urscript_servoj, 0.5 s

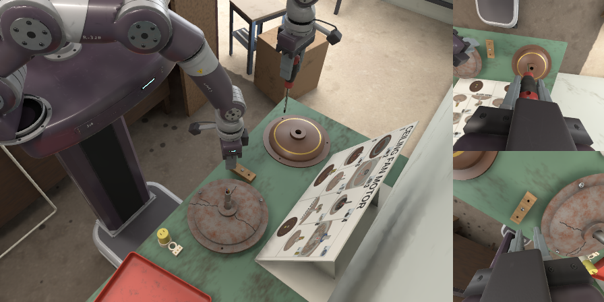R joints -51 50 38 66 0 26 4, 336 148 84, 0 0 -100, 72 -69 0, 23. L joints 31 12 33 101 0 33 146, 361 370 271, 0 0 -100, 5 100 0, 33. Torso joints 857. Base. Camera 676 -288 865, -38 47 -80, 78 63 0
servoj([-0.8827, 0.8658, 0.6613, 1.1546, 0.0038, 0.4529, 0.0695]) # right
rq_move(193) # right
servoj([0.5406, 0.2117, 0.5838, 1.7615, 0.0045, 0.5840, 2.5427]) # left
rq_move(165) # left
set_torso([0.857])
set_base([0.000, 0.000, 0.0000])

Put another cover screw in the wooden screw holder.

servoj([-0.8351, 0.7414, 0.7478, 1.2971, 0.0004, 0.3532, 0.3343]) # right
rq_move(194) # right
servoj([0.5407, 0.2105, 0.5838, 1.7623, 0.0041, 0.5835, 2.5430]) # left
rq_move(192) # left
